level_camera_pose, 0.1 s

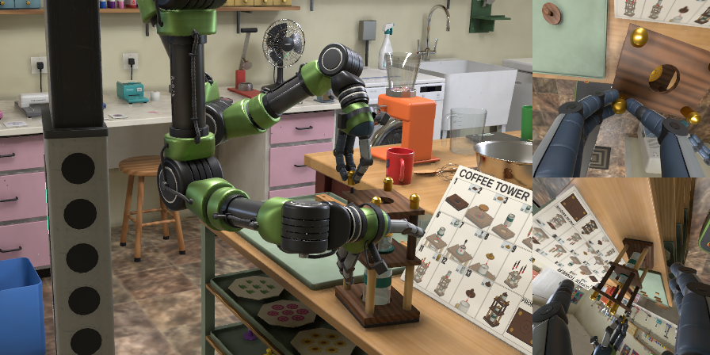R 214 500 1282, 39 62 68, -84 55 -3, 126, tips 0 -75 146, 12 74 147, -12 74 147. L 192 437 1571, -1 100 0, 45 0 -89, 9, tips 0 14 145, 12 -11 146, -12 -13 147. Base. Camera 725, 1 27 96, 100 -2 0
R553625570539562568416555497126t500500500i500500500m500500500 L548609643499600500545500411009t500500500i500500500m500500500 B500500500

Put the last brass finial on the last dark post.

L548610643499600500545500411000t500489496i500509496m500513495
